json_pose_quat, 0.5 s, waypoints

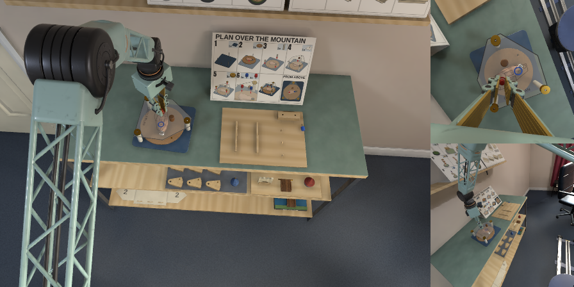R 931 -37 919, 0 0 -100, -82 57 0, 14. Base. Camera 219 -289 2021, 46 2 -89, 6 -100 1
{"arm": {"position": [0.931, -0.037, 0.919], "rotation": [0.001, -0.461, 0.887, -0.002], "gripper": 0.014}, "base": [0.000, 0.000, 0.000]}

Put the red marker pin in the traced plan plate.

{"arm": {"position": [0.931, -0.036, 0.914], "rotation": [0.000, -0.465, 0.885, -0.001], "gripper": 0.008}, "base": [0.000, 0.001, 0.000]}
